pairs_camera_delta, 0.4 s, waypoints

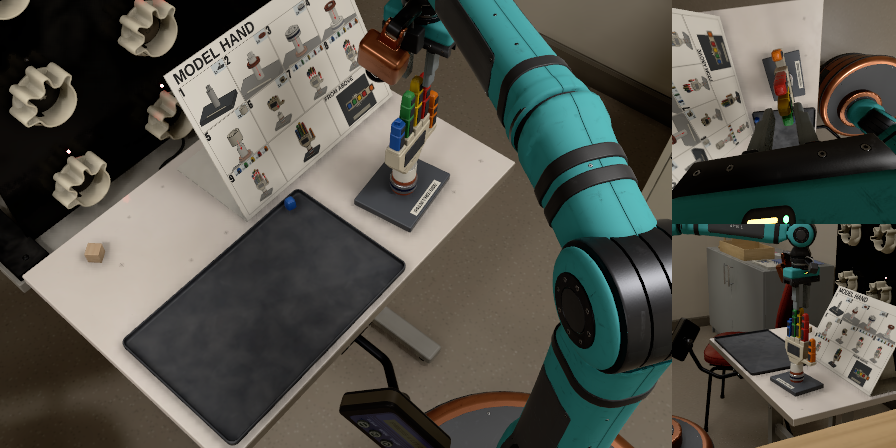R 127 -235 1157, 1 58 81, 84 44 -32, 27. Camera 1089, -1 -58 -81

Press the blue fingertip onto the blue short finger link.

position x=-48 y=+4 z=-12 rotation rx=+0.2 ry=+3.0 rz=+4.1
